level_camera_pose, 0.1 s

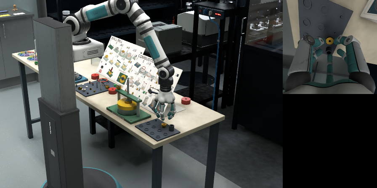R 131 924 1854, 0 100 0, 100 0 0, 46, tips 0 -31 147, 29 -10 147, 18 25 146, -18 25 146, -29 -10 147. Base. Camera 1855, 0 40 92, 100 -1 0
R533731713500600500600500500046t500500500i500500500m500500500r500500500l500500500 B500500500

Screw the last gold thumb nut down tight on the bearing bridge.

R533734714500600500595500532045
